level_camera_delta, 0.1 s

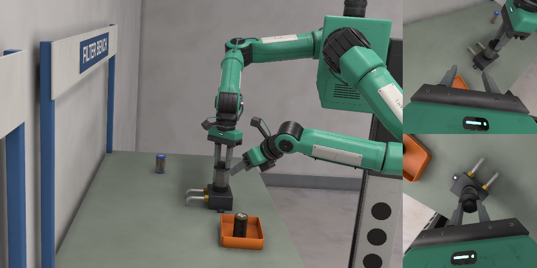R 109 501 1614, 0 100 0, -79 0 61, 32. L 154 462 1439, -55 65 52, 68 -1 73, 62. Camera 1468, 2 24 97, 100 -7 0

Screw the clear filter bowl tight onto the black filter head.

R501500500500505500468 L500500500
